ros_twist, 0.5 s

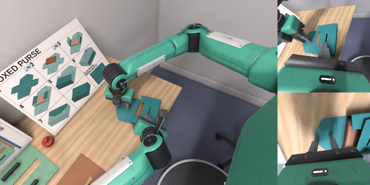R 560 -117 14, 1 1 -100, -95 -31 -2, 38. L 425 -103 54, 50 -61 -61, -85 -22 -48, 0. Base. Camera 275 134 645, 34 -46 -82, -85 -52 -6

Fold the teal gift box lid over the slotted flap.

right_twist: {linear: {x: 0.000, y: 0.000, z: 0.000}, angular: {x: 0.00, y: 0.00, z: 0.00}}
right_gripper: {position: 0.038}
left_twist: {linear: {x: -0.002, y: 0.008, z: -0.005}, angular: {x: -0.02, y: -0.04, z: -0.04}}
left_gripper: {position: 0.001}
cmd_vel: {linear: {x: 0.000, y: 0.000}, angular: {z: 0.000}}
